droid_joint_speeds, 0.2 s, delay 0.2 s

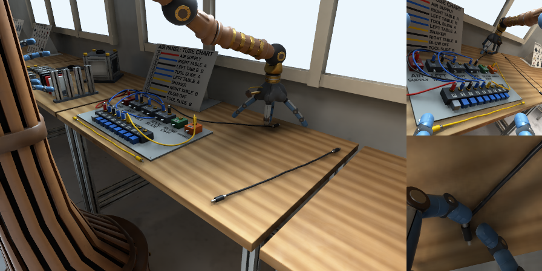R joints 2 39 34 35 -22 -71 -48, 745 -403 20, 0 0 -100, 90 44 0, 16, tips 0 -18 163, 146 0 157, 0 18 163, -146 0 157. L joints 13 -56 33 98 126 -90 33, 123 297 244, 84 -55 1, -19 -26 95, 195, tips 0 110 179, 110 0 179, 0 -109 179, -109 0 179. Torso joints 623. Camera -220 -1006 505, 63 64 -44, 72 -70 0

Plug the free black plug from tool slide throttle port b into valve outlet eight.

[0.05, 0.03, -0.01, -0.13, -0.02, 0.08, 0.02, 0.92, 0.000, 0.000, 0.000, 0.000, 0.000, 0.000, 0.000, 0.000, 0.000, 0.000, 0.000, 0.000, 0.00, 0.00, 0.00, 0.00, 0.00, 0.00, 0.00, 0.00, 0.000, 0.000, 0.000, 0.000, 0.000, 0.000, 0.000, 0.000, 0.000, 0.000, 0.000, 0.000, 0.000]
